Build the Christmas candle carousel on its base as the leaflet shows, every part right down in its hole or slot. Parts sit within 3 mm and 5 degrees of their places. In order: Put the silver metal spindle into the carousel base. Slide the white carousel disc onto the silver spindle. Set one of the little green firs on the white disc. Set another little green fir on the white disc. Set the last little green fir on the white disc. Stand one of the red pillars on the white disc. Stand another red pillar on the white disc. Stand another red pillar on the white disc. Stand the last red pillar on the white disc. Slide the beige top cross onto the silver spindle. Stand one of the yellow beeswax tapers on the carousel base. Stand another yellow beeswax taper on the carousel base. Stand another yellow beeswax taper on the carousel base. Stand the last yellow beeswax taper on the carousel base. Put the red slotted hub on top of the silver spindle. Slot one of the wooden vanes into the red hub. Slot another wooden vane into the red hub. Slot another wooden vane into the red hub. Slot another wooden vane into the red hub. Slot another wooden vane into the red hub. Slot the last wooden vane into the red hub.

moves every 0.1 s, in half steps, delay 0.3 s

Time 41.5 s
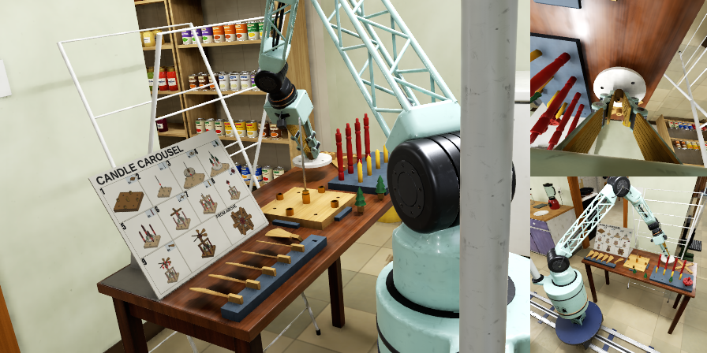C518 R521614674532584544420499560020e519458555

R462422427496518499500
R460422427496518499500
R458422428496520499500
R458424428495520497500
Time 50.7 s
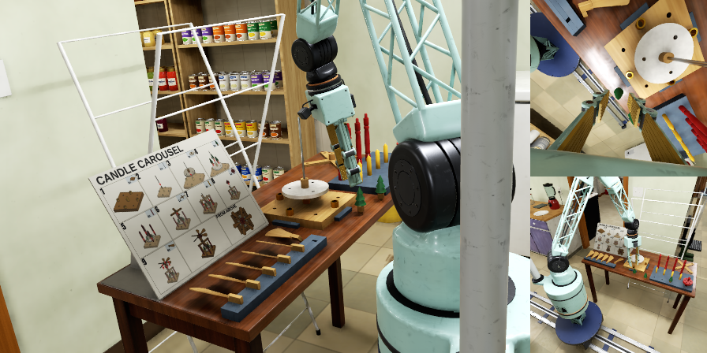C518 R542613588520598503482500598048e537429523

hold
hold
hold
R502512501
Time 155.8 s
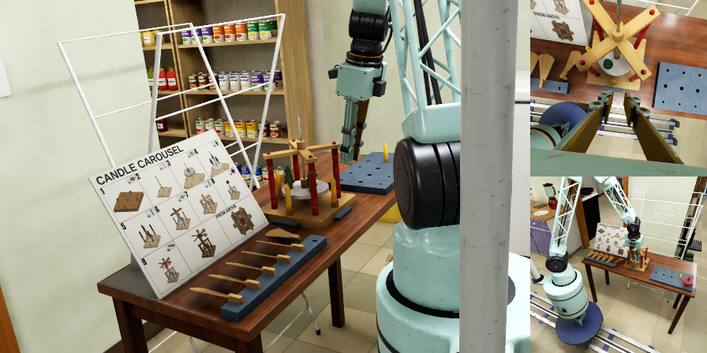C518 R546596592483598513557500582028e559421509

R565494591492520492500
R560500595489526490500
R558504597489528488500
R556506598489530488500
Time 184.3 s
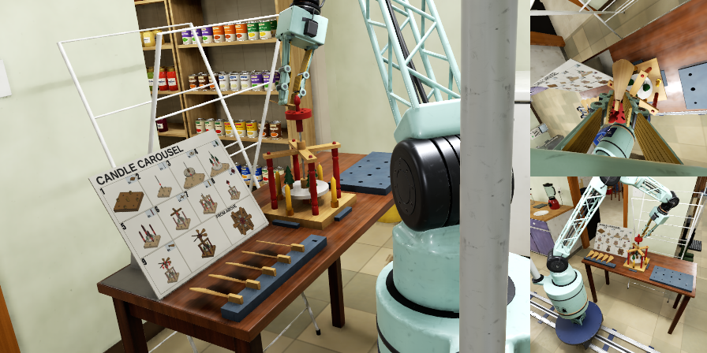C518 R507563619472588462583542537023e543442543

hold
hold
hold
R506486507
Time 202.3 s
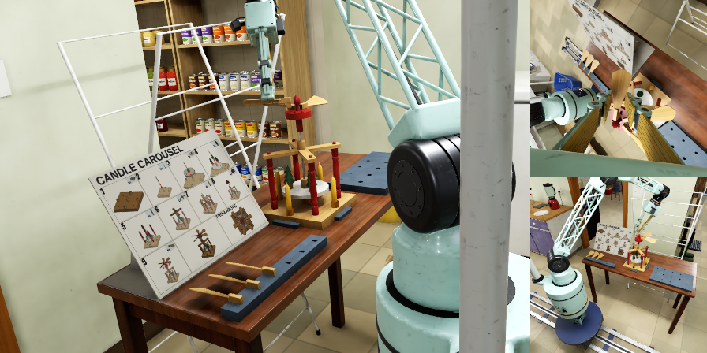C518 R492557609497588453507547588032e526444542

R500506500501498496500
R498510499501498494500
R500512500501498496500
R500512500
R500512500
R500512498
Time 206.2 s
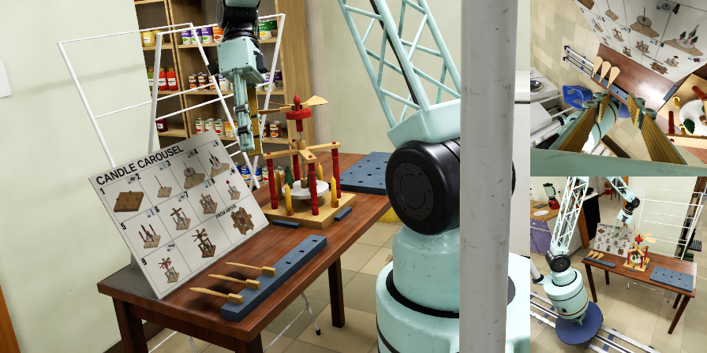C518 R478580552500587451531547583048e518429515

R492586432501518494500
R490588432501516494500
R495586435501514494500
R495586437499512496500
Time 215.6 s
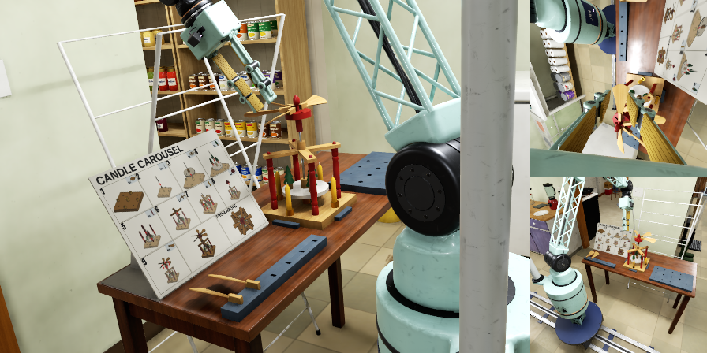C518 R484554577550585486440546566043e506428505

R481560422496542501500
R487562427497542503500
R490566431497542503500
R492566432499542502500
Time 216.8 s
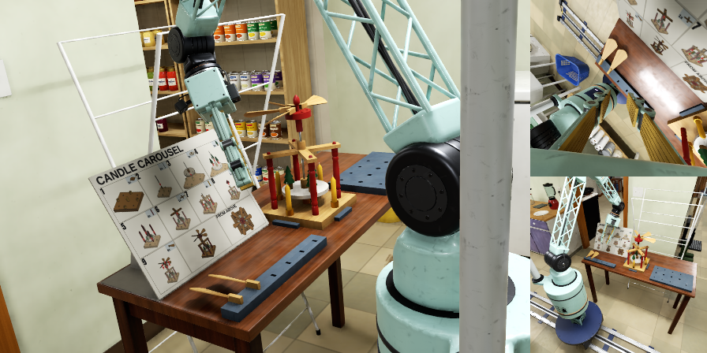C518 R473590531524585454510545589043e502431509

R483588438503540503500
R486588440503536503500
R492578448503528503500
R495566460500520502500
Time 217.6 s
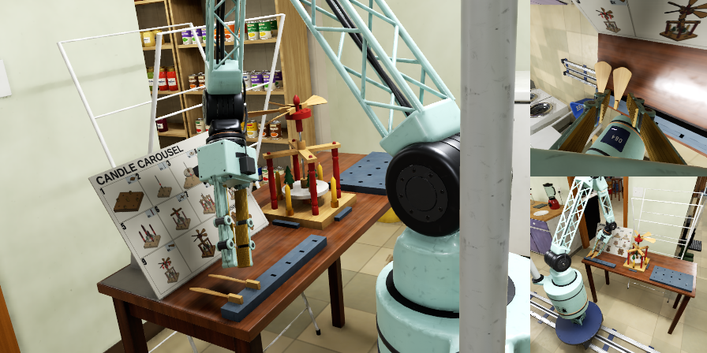C518 R466627506499585448553545572043e490443521

hold
hold
hold
hold
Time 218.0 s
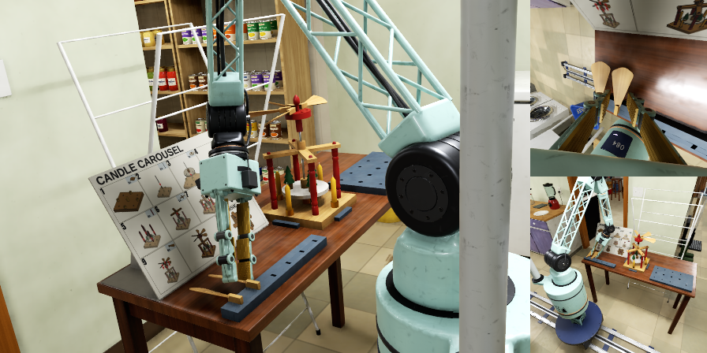C518 R466630504498586449553544572043e489444522

hold
R502500500499500502500
R502502501497500505460
R502502501497500503460
R500500500498500500460
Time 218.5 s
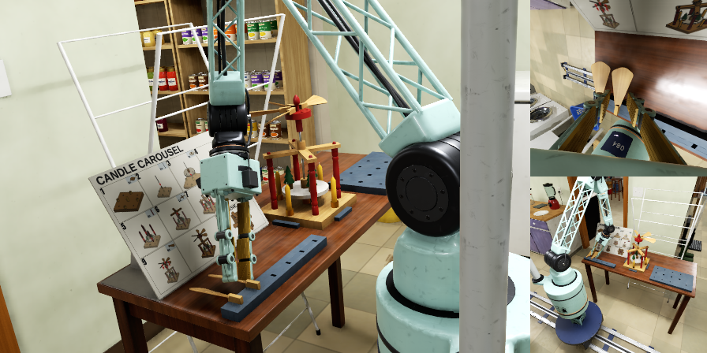C518 R466630504497586449553545572043e489444522

R500500498500500500460
R500500500500500500469
hold
hold
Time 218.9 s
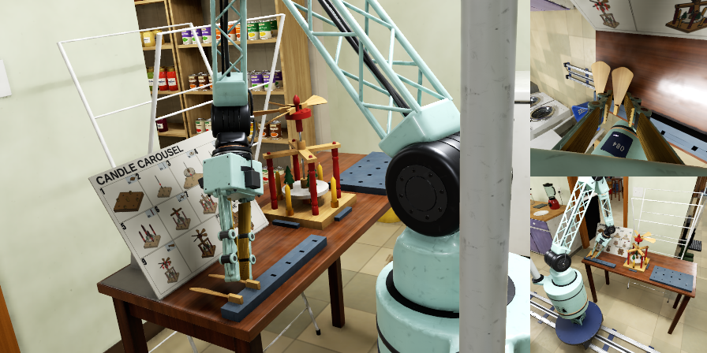C518 R466630504496585448552547572030e490445523

hold
R500482500
R500462500500502500500
R502442501500508500500
R504432507500516500500
R514420517500524500500
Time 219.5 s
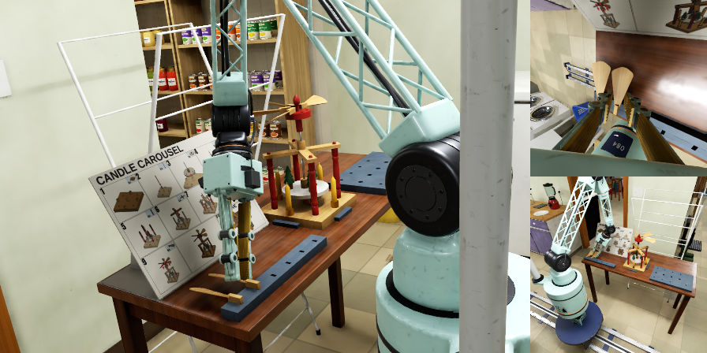C518 R466628504496585447552547571029e492442521

R523416527498532500500
R533420535498536500500
R538428540498538500500
R545438543498538499500
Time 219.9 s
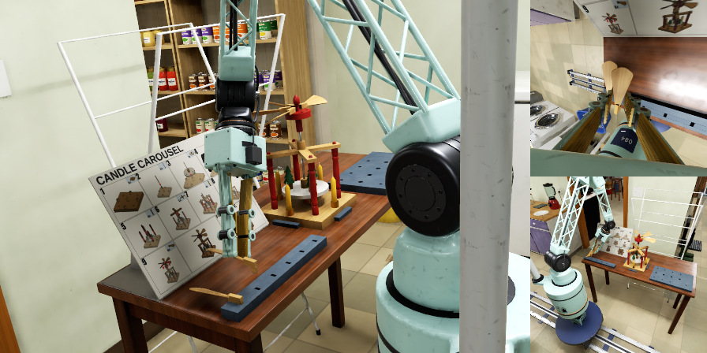C518 R468612506489586450562545564029e508429510

R548444544498536499500
R548450544500536498500
R549456542499536496500
R553458541501538496500
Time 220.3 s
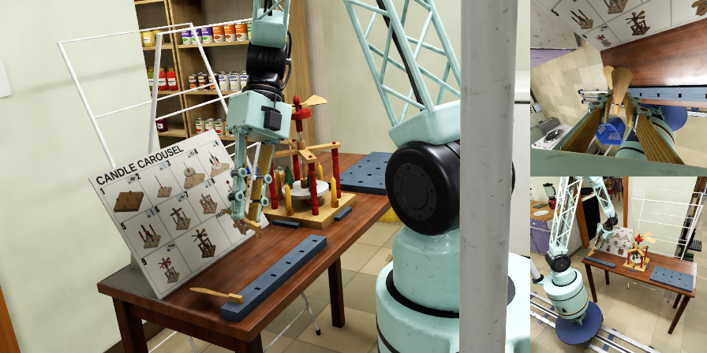C518 R476599514475586454576546546029e523422503

R553462541501538498500
R552464539501538498500
R551468541500536498500
R553468541501536496500
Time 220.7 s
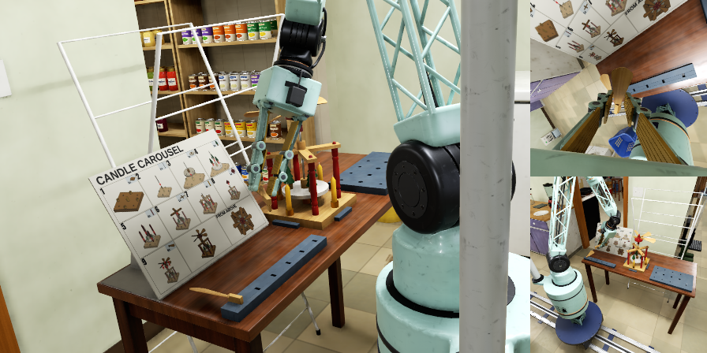C518 R486588523464585463586546523029e537416495

R553470543501538496500
R552470539501538496500
R551472541501538498500
R551470541501538498500
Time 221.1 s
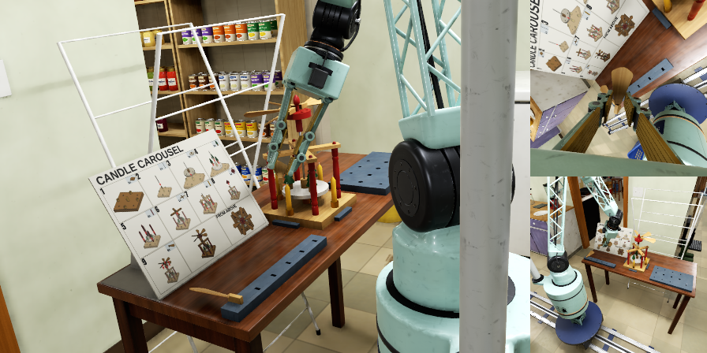C518 R499580532454585476588546495029e550412483

R551472543501538498500
R551472543501538496500
R550472544501538496500
R550470544501538496500
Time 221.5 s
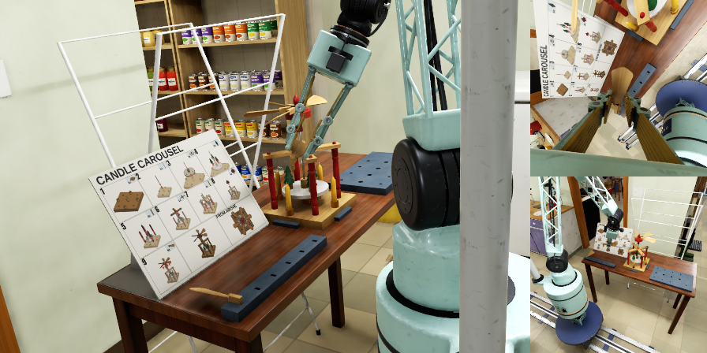C518 R510573541449585490583546470029e555409473

R548470546503538497500
R549470548503538497500
R549470550501538498500
R547470552501540498500
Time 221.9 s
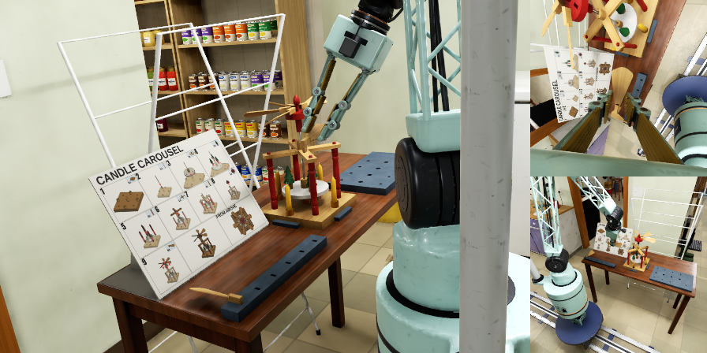C518 R521567550449586505572546448029e558408465

R546470555501540498500
R543470558503540497500
R542468562503540497500
R534468566503540497500
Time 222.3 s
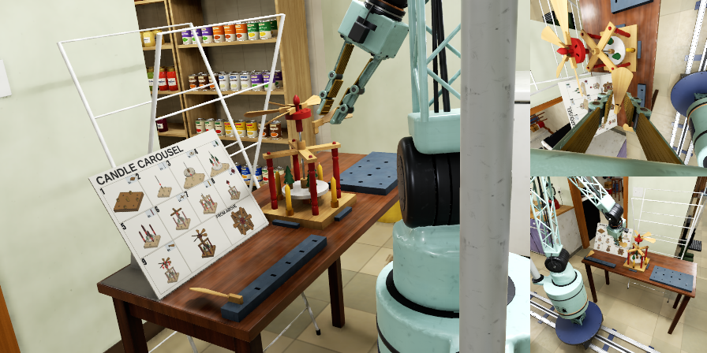C518 R531560561453586519555546430029e558407459

R528470574503540497500
R513476581503538497500
R498480585504538499500
R475490584504538499500
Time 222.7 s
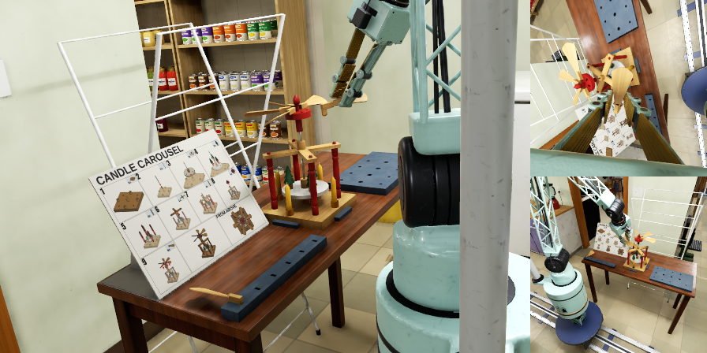C518 R538554572459586530536545419029e558407456

R459498578506538499500
R452508567506532499500
R454516550506526501500
R469522532505518503500
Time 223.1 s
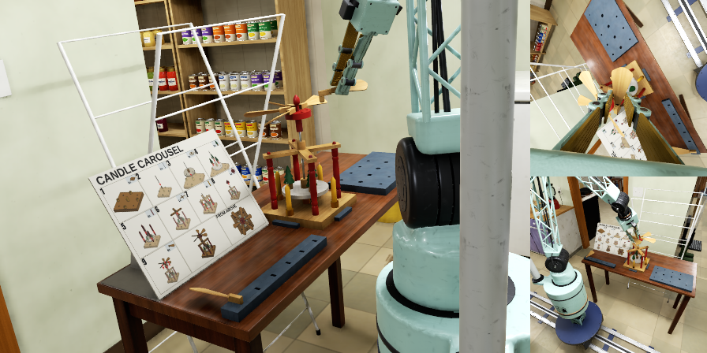C518 R538550589471587539513544411029e557407461

R485524514505510503500
R495516503
hold
hold
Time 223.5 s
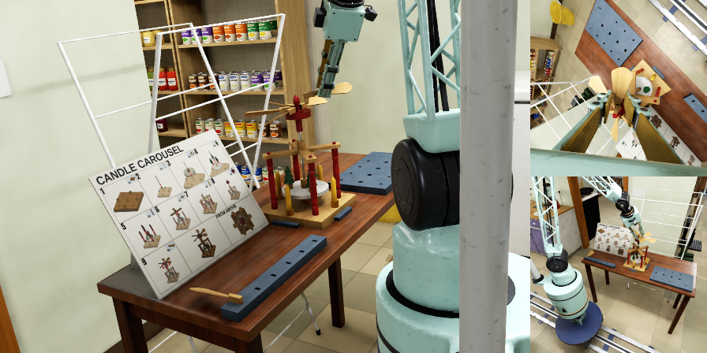C518 R529555601480587546495546411029e553409470

hold
hold
R500500502499500502500
R502500501499500506500
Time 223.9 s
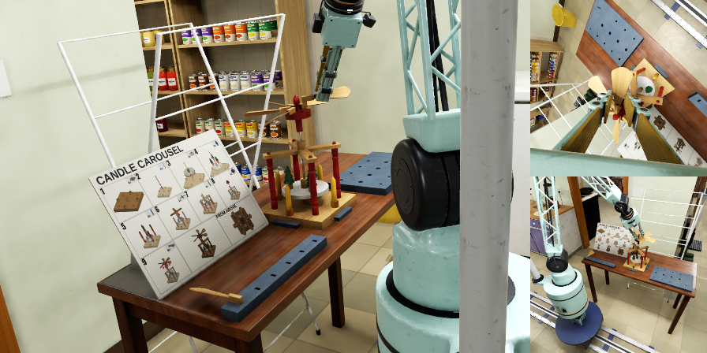C518 R529556601480586547494547412029e553409470

R504500499500500508500
R502500500499500506500
R500500500499500504500
R500500500
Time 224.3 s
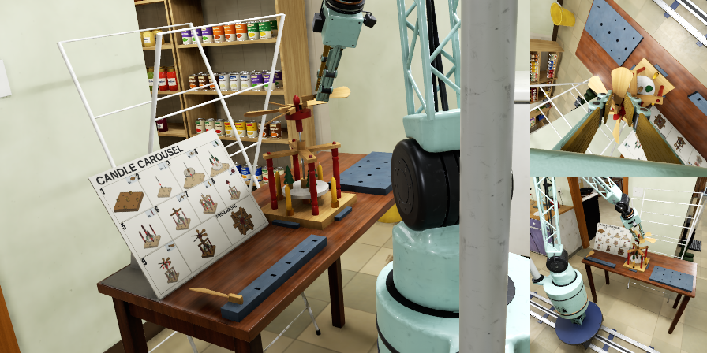C518 R529556601478586547493546412029e554409470

hold
hold
hold
R500502500
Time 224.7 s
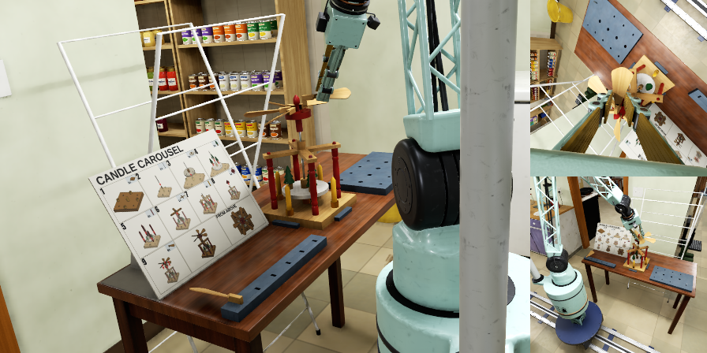C518 R529556601475585546491546411029e554409471

R500506502500498500500
R500508502
R502510500
R501510498
R500512500
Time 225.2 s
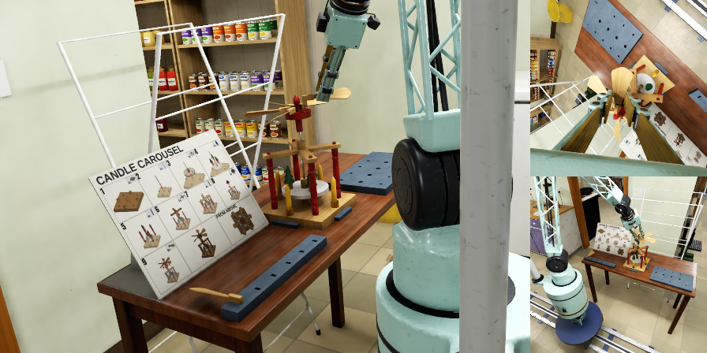C518 R529557601475585546492546411029e554409472

R500512500
R500512500
R500510500
R500510500
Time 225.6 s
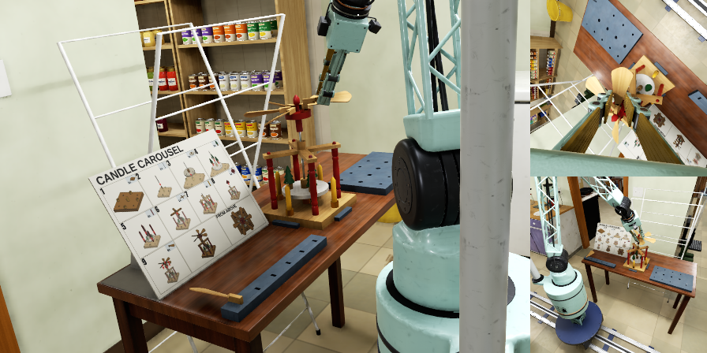C518 R530559601475585546492546411029e554409473

R500512500
R500512500
hold
hold
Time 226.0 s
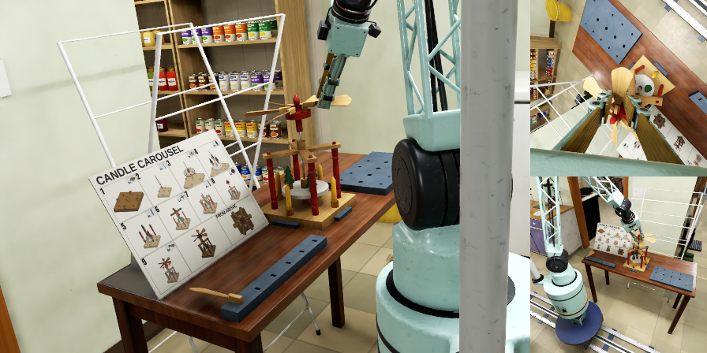C518 R529561601475585546492546411029e554410475

hold
R500500500500500500515
R500500500500500500514
hold
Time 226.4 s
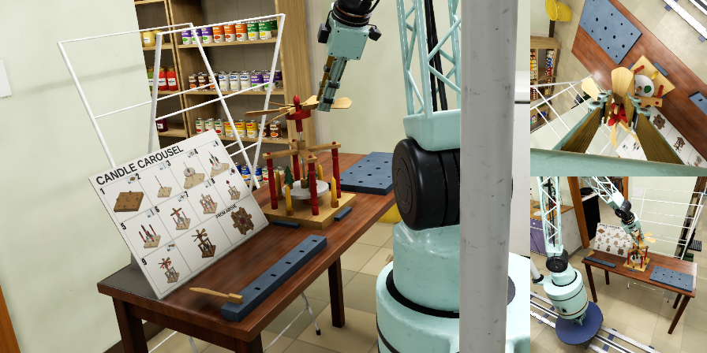C518 R529563601475585546492546411029e554410476

hold
hold
hold
R504486491
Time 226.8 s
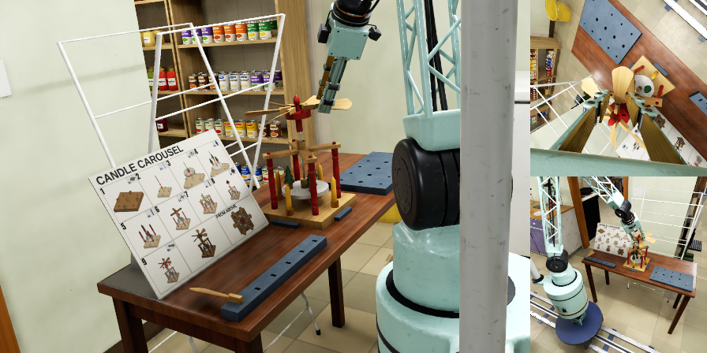C518 R529563601475585546492546411043e554410476

R506474482
R499468463
R488476449
R476488434493504498500
R466500426485506495500
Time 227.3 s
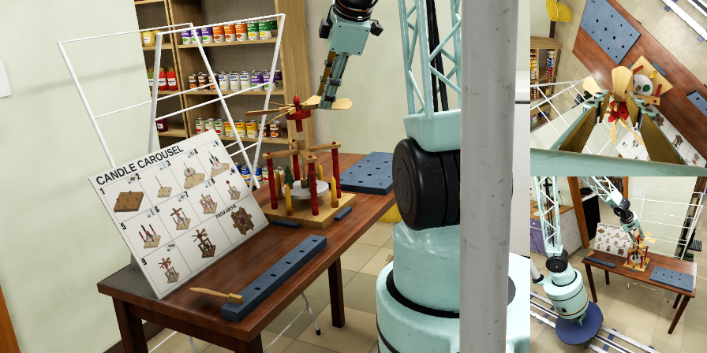C518 R530559598475585546492546412044e555409472

R457514424481508496500
R455524422476508495500
R449532424474508496500
R446538420470510495500
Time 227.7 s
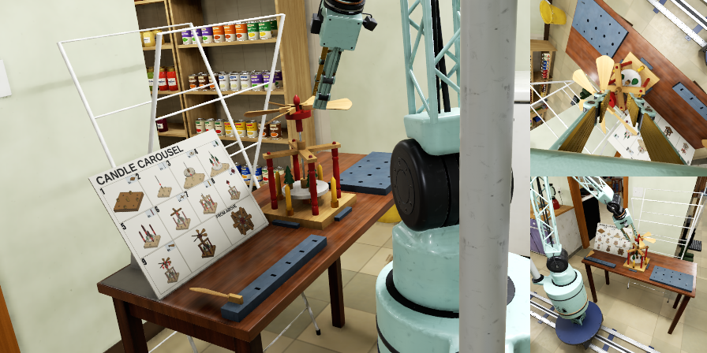C518 R523557582479589541489540409044e553407457

R444544419468512495500
R440548420466512496500
R440548422464512496500
R440548422464512494500
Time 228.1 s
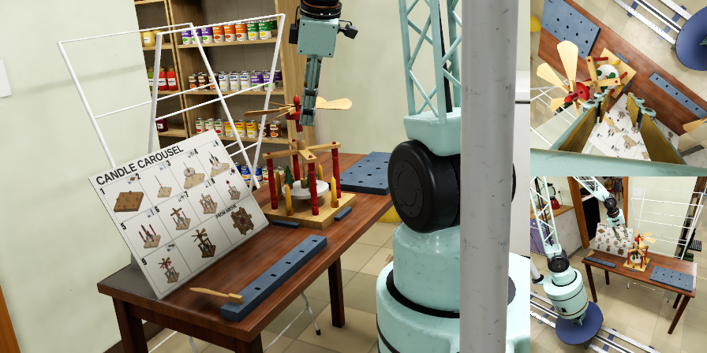C518 R514564567485595528483526405044e552407456

R440550422464514494500
R440550420462514497500
R438550420463514499500
R438548420463514499500
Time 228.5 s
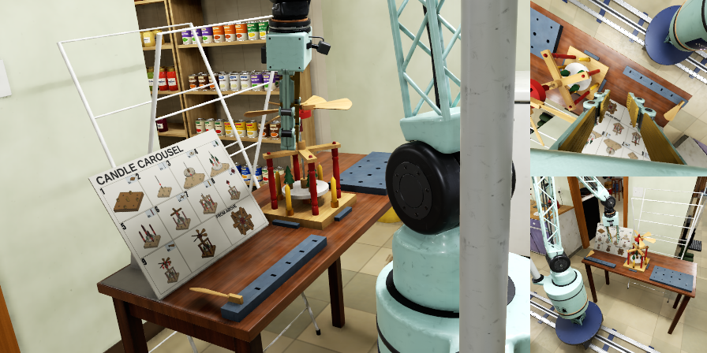C518 R499575548494600505472503404044e543409468

R440546422463514499500
R438548422465514498500
R438550422465512498500
R440550422467512498500
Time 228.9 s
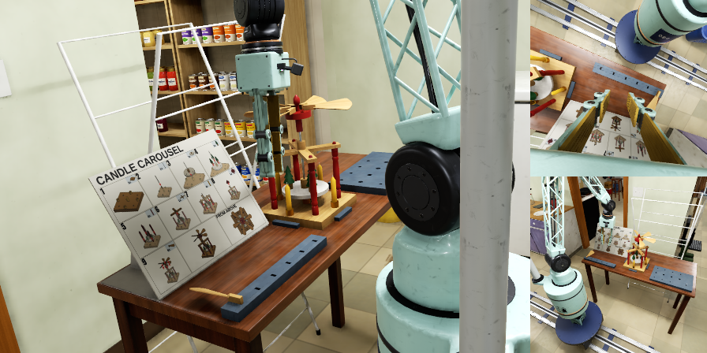C518 R488584533497599485463485408044e534412478

R439552424469514499500
R439554424471514499500
R442560430473512500500
R444568437480508503500
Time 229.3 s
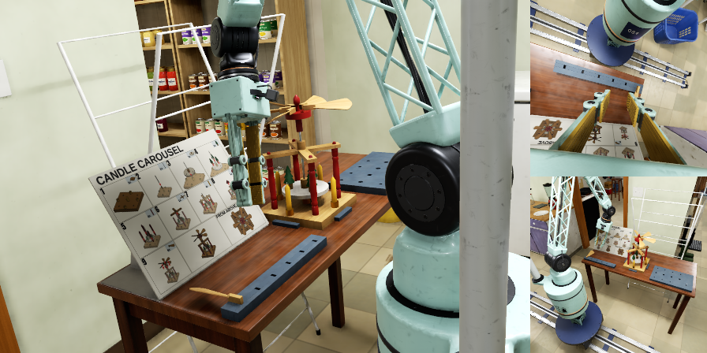C518 R474596514499592462452466419044e515421494

R450576446488506503500
R458584454
R471582464
R483572471
